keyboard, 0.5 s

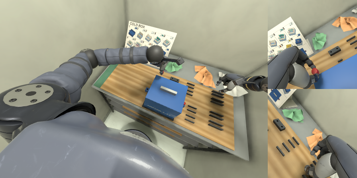R 504 479 287, -1 100 0, 11 0 99, 17, tips 15 24 124, 15 70 126, 6 43 74, -10 40 66, -21 39 60. L 179 461 393, 16 98 -7, -46 1 -89, 5, tips 15 -32 124, 16 -58 126, 6 -45 62, -10 -42 56, -22 -42 51. Base. Camera 684, 0 87 50, 100 0 0

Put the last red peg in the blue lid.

R> d1 L> a78 f35 s46 e1 x5
